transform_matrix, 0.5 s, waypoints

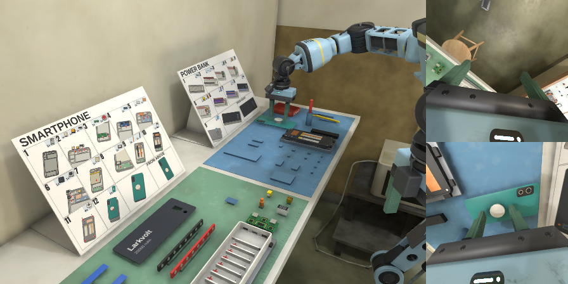R 489 -470 863, 0 0 -100, 93 -36 0, 50. L 290 389 1041, 0 0 -100, -25 97 0, 110. Base. Camera 529 855 1418, 16 -87 -46, -98 -17 0
right matrix: 0.356 0.934 0.000 0.489 0.934 -0.356 0.003 -0.470 0.002 -0.001 -1.000 0.863; gripper: 0.050
left matrix: -0.967 -0.255 -0.004 0.290 -0.255 0.967 0.001 0.389 0.003 0.002 -1.000 1.041; gripper: 0.110
base: 0.000 0.000 0.000

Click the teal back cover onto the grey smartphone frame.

right matrix: 0.348 0.937 0.002 0.488 0.937 -0.348 0.002 -0.474 0.003 0.002 -1.000 0.844
left matrix: -0.967 -0.255 -0.003 0.290 -0.255 0.967 0.001 0.389 0.003 0.002 -1.000 1.041
